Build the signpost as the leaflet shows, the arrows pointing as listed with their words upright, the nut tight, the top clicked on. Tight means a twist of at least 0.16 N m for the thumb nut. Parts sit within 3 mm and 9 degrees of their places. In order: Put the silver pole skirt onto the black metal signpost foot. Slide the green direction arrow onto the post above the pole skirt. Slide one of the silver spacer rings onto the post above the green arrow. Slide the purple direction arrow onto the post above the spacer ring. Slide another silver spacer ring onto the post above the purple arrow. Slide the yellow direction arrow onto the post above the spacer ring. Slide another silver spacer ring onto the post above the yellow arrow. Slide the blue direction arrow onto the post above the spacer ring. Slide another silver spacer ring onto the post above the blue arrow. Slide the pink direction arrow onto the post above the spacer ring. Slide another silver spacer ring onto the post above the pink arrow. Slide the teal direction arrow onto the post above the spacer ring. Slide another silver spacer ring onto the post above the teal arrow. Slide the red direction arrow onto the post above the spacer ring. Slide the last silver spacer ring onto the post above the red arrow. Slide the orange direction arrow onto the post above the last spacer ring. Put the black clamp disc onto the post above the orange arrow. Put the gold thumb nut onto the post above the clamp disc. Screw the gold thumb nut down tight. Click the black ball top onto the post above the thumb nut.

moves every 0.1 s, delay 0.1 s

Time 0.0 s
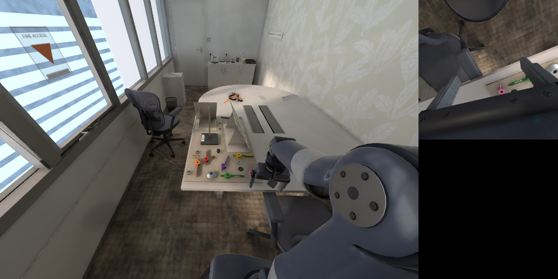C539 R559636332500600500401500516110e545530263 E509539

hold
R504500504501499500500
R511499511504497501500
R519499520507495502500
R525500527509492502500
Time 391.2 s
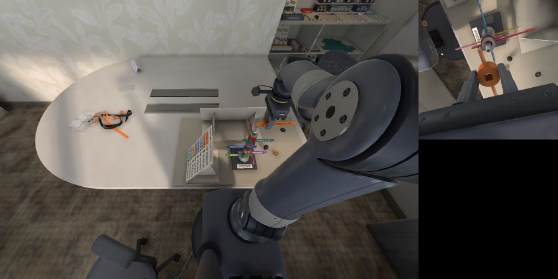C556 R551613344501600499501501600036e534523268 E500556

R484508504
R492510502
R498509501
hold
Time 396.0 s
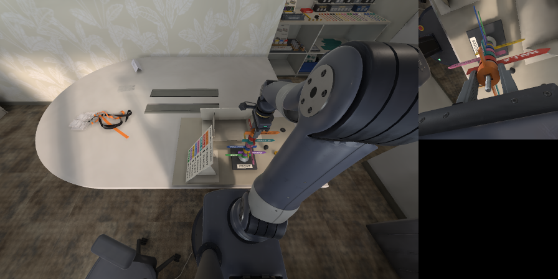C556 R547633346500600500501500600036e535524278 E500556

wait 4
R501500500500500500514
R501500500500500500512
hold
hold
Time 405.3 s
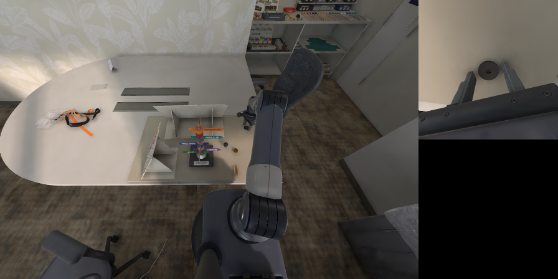C556 R565698407501600500454501589049e552585343 E500556

hold
R500501500
R500501500
R500501499
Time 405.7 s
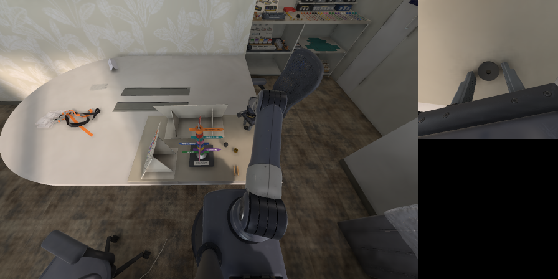C556 R565699407501600500454501589049e552586344 E500556

R500501499
R500501499
R500501499
R500501499
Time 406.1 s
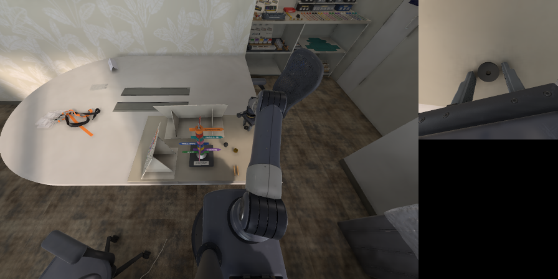C556 R565699407500600500454500589049e552586344 E500556

R500499499
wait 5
R500499499500500500460
R500499499500500500460
R500499499500500500460
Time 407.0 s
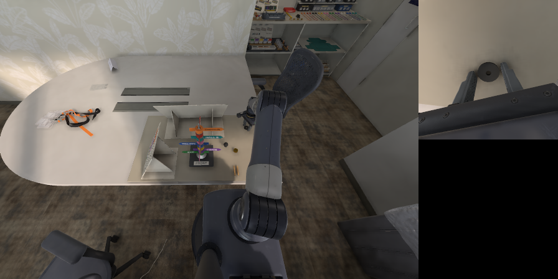C556 R565699407501600500454501589036e552586344 E500556

R500500499500500500464
hold
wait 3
R500493499
R500485499
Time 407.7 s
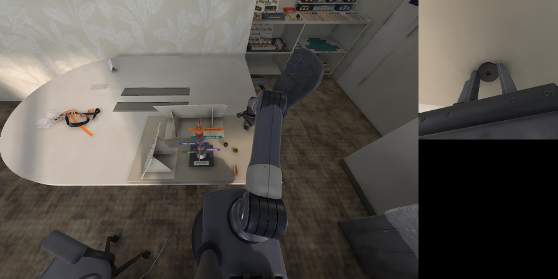C556 R565699407500600499454501589034e552585344 E500556

R499475499
R498468497
R497462491
R495459485
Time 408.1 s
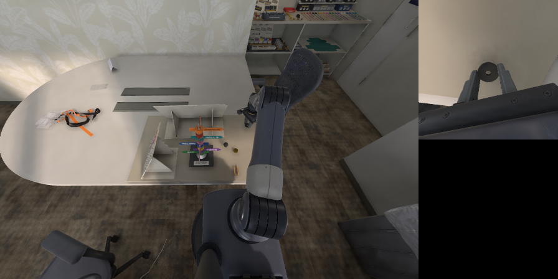C556 R564688406501600500454500589034e551575340 E500556

R493456482
R493458481
R493457480
R493458480
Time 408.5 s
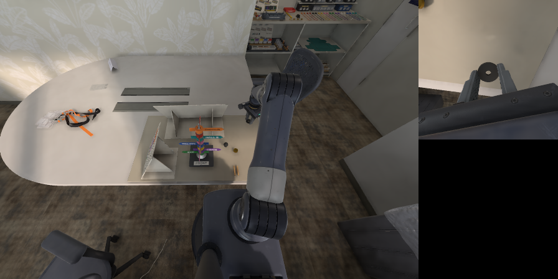C556 R562669399501600500454500589034e549558330 E500556

R493458481
R493458482
R493458482
R492458480
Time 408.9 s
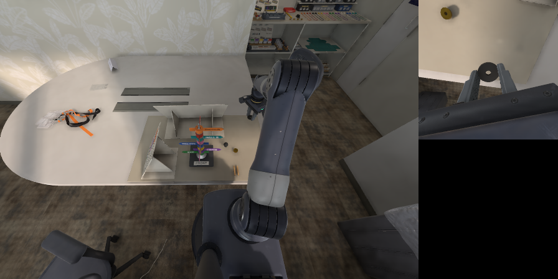C556 R564654393501600500455500589034e550548322 E500556

R489460479
R484461480
R478464480
R474468480
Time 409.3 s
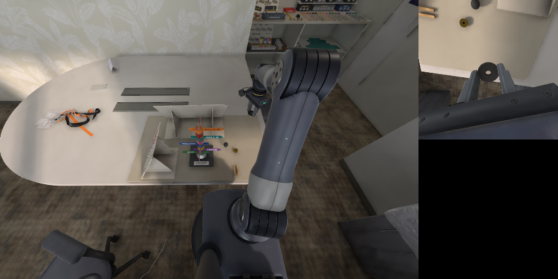C556 R552634382501600500454500589034e542535307 E500556

R469472480
R467476480
R464481481
R461484482
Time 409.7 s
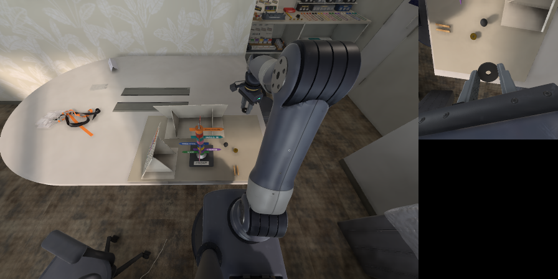C556 R544625376501600500455501589034e540532298 E500556

R460486483
R460487483
R460490482
R459491482
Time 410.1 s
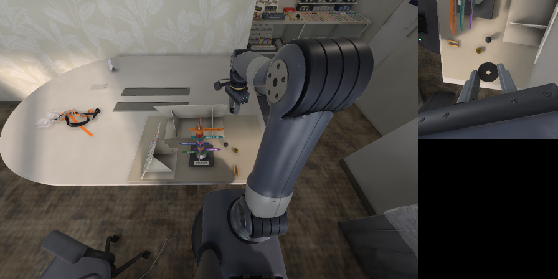C556 R526620369501600500455501589034e535529291 E500556

R458493481
R460496481
R465499483
R470502485
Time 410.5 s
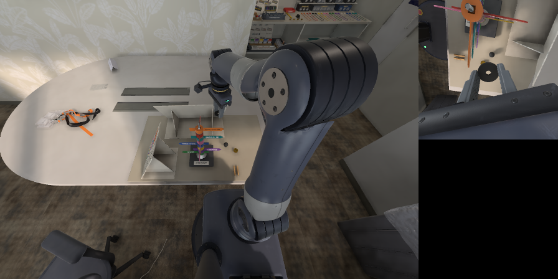C556 R508617361501600500455501589034e531528286 E500556

R476503488
R481503490
R487502492
R491501494
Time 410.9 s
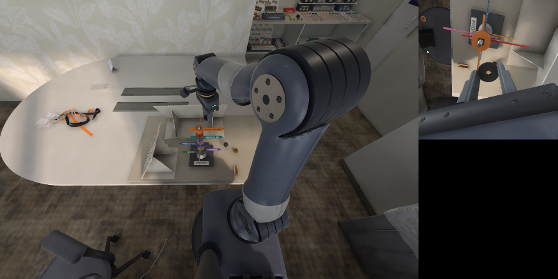C557 R497619356501600499455501589034e527528285 E500556

R496500497
hold
hold
hold
hold
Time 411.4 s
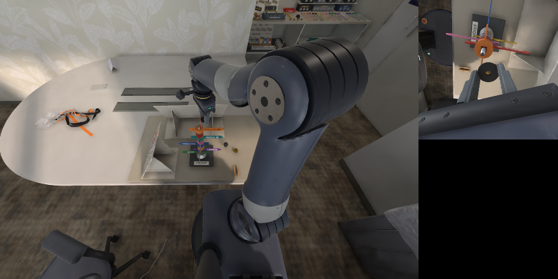C557 R495620355501600499455501589034e527528285 E500556

R501500500
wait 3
R499499498
R496499496
R492500494
R490500493
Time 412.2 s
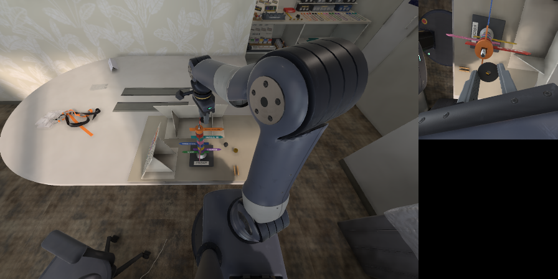C556 R495619355501600500455501589034e528527285 E500556

R489500493
R489500494
R493502496
R497504497
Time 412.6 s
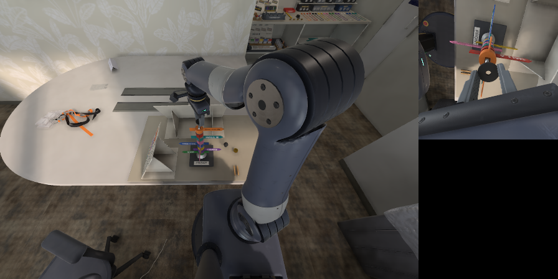C557 R488620352501600500455501589034e525528284 E500556

hold
hold
hold
R501501500
R501503500
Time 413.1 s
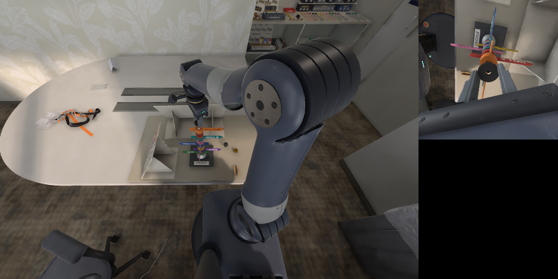C557 R488621352501600500455501589034e525528284 E500556

R501505499
R501505499
R501505499
R501505499
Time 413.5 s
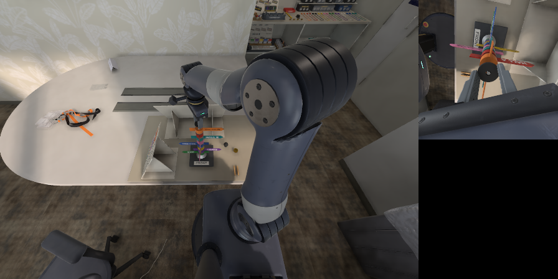C557 R488623352501600500455501589034e524528285 E500556

R501505499
R501505500
R501505500
R501505499
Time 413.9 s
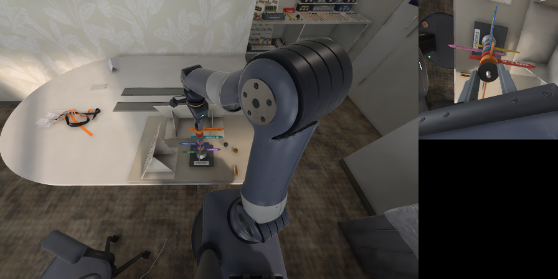C557 R488626352501600499455501589034e524529286 E500556

R501505499
R501505499
R501505500
R501505500
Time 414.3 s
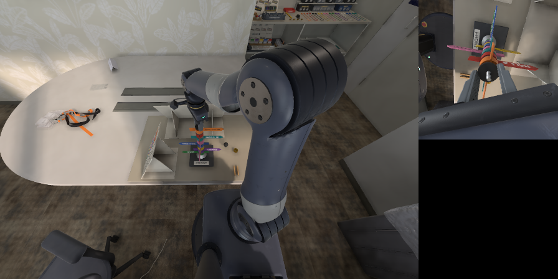C557 R488628351501600500455501589034e523529287 E500556

R501505499
R501503499
hold
hold
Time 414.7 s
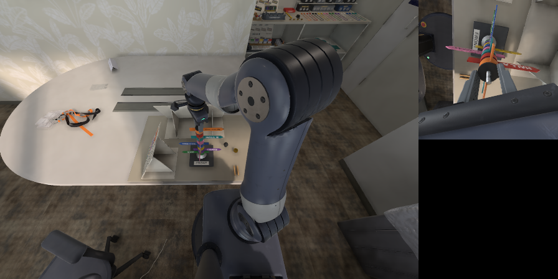C557 R488630351501600500455501589034e523529287 E500556

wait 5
R501500500500500500515
R501500500500500500513
hold
hold
hold
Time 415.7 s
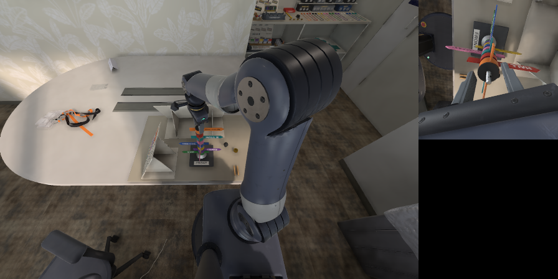C557 R488630352501600500455501589047e523529288 E500556

hold
R501492499
R501484499
R502477499
R504471500500501500500
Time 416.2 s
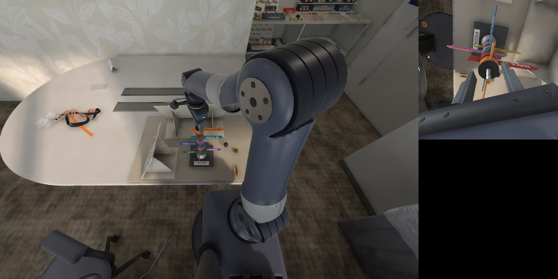C556 R490625352501600500455501589047e526528285 E500556

R517472503500504500500
R531476506500507500500
R541486507500508500500
R544495507501509500500
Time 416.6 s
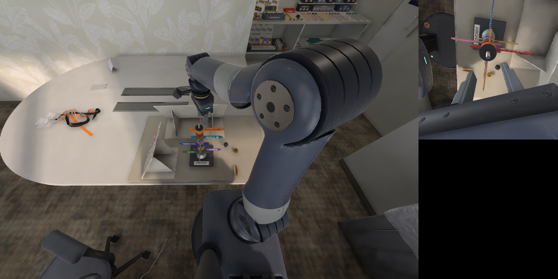C557 R497615353500600500462500592047e530526280 E500556

R545501507500510500500
R546502508500510500500
R545503508500510500500
R545503507500510500500
